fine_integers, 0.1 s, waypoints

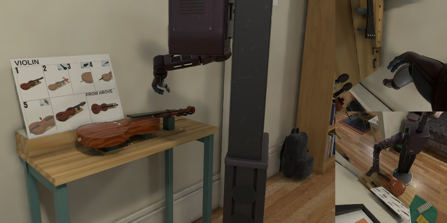R 328 -546 968, -37 -66 -66, 93 -30 -23, 27, tips 13 20 104, 20 59 105, 5 59 105, -8 34 56, -18 32 49. Base. Camera -152 895 1248, 30 -92 -24, -95 -31 -1
32840,-54604,96833,20327,16383,-11081,2671,1251,1977,10435,1977,5917,10511,508,5899,10493,-789,3401,5563,-1768,3227,4948,0,0,0

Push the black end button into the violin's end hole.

36092,-56921,95175,25068,13309,-7489,2792,1254,1947,10397,2063,5894,10500,510,5887,10492,-793,3365,5529,-1734,3232,4786,-21,17,-4
